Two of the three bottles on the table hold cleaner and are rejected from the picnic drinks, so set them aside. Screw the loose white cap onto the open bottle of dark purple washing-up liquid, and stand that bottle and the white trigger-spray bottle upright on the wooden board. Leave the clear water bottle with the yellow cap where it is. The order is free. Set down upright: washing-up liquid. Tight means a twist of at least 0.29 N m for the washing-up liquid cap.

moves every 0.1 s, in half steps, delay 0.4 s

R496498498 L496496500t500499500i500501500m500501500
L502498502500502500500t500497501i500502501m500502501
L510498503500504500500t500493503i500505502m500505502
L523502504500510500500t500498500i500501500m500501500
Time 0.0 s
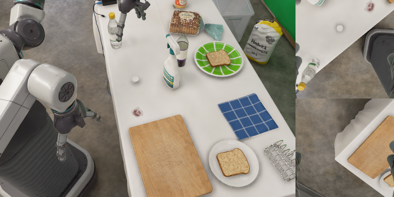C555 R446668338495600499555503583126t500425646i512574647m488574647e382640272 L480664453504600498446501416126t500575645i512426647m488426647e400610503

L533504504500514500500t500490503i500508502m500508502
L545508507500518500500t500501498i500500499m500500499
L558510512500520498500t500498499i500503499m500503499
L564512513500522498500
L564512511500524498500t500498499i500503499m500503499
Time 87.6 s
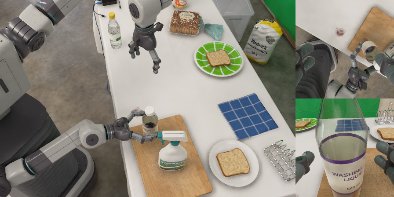C555 R498725379592518535535503406091t500445646i512554647m488554647e356731323 L493673415502600503567501426091t500555646i512446646m488446647e443634492

R469486489t500498500i500502500m500502500
R462484488t500498500m500502500
R456484487t500497500i500503500m500503500
R456484485i500502500
R456484483t500497500i500503500m500503500e475508471
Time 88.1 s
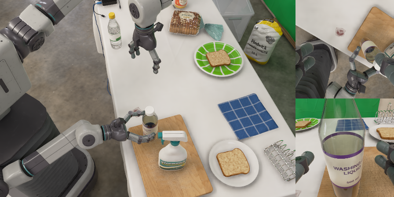C555 R495724377592518535535503406093t500444646i512555647m488554647e354732322 L493673415502600503567501426091t500555646i512446646m488446647e443634492

R456484485i500502500
R454484485t500498500i500502500m500503500
R456484487
R458484484t500498500i500502500m500502500
R456484485i500502500
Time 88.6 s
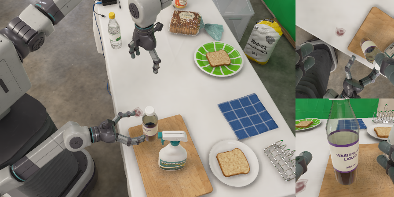C555 R485721374592518535535503406100t500441646i512558647m488558647e347735316 L493673415502600503567501426091t500555646i512446646m488446647e443634492

R458484484t500498500i500503500m500502500
R464486488i500502500e481502478
R471488491t500499500
R479490494
R486492498
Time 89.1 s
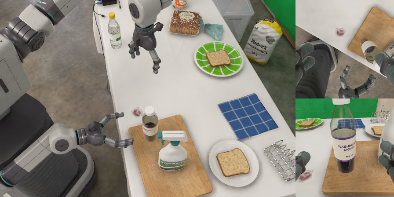C555 R474718370592518535535503406105t500438646i512560647m488560647e339737310 L493673415502600503567501426091t500555646i512446646m488446647e443634492

hold
hold
hold
hold
hold
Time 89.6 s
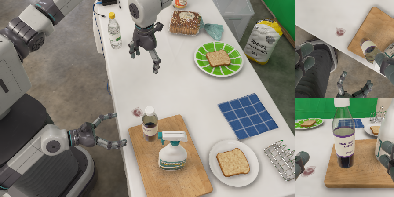C555 R469716368592518535535503406107t500437646i512562647m488562647e334738307 L493673415502600503567501426091t500555646i512446646m488446647e443634492

hold
hold
hold
hold
hold
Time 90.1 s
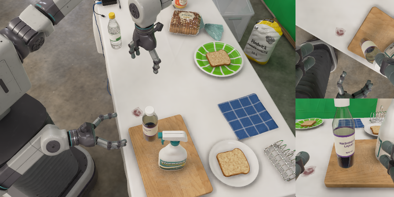C555 R469716368592518535535503406107t500437646i512562647m488562647e334738307 L493673415502600503567501426091t500555646i512446646m488446647e443634492

hold
hold
